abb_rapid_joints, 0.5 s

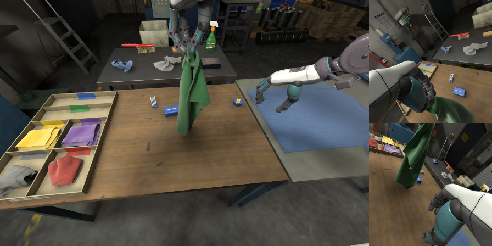R joints 142 89 -116 124 94 -53 -6, 569 -377 1044, 0 0 -100, 77 64 0, 54, tips 21 21 153, 30 95 154, 5 95 154. L joints 154 11 -108 102 101 -102 135, 633 -66 1240, 0 1 -100, -58 -82 -1, 0, tips 17 -49 152, 31 -65 154, 6 -70 155. Torso joints 459. Base. Head -6 50. Camera 203 -7 1412, 63 -6 -77, -10 -100 0
T_ROB_R: MoveAbsJ [141.8,89.0,-116.2,123.8,94.5,-53.1,-6.3], vmax, fine, tool0;
T_ROB_R: g_MoveTo 53.6;
T_ROB_R: Set_thumb [20.9,20.9,152.8];
T_ROB_R: Set_index [30.2,94.8,154.4];
T_ROB_R: Set_middle [5.4,95.0,154.3];
T_ROB_L: MoveAbsJ [154.5,11.0,-108.4,102.1,100.7,-102.0,135.2], vmax, fine, tool0;
T_ROB_L: g_MoveTo 0.0;
T_ROB_L: Set_thumb [16.7,-48.9,152.0];
T_ROB_L: Set_index [30.9,-65.4,153.9];
T_ROB_L: Set_middle [5.6,-69.7,154.5];
Set_torso [459.1];
Set_base [0.0,0.0,0.0];
Set_head [-5.7,50.5];

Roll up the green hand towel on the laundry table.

T_ROB_R: g_MoveTo 54.0;
T_ROB_R: Set_thumb [21.0,20.6,152.8];
T_ROB_R: Set_index [30.2,94.9,154.4];
T_ROB_R: Set_middle [5.5,94.1,154.2];
T_ROB_L: Set_thumb [23.8,-73.6,141.7];
T_ROB_L: Set_index [29.0,-49.8,146.8];
T_ROB_L: Set_middle [6.3,-59.4,149.8];
